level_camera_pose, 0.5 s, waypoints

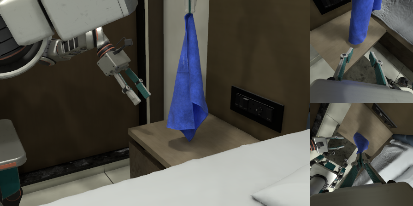R 104 104 1096, 0 100 0, 98 0 -19, 1. L -54 405 1163, 60 74 -29, -44 0 -90, 60. Camera 588, 0 35 94, 100 1 0
R526526524500600500598500481001 L486601541560574471456500410060

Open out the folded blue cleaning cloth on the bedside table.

R526526524500600500598500480000
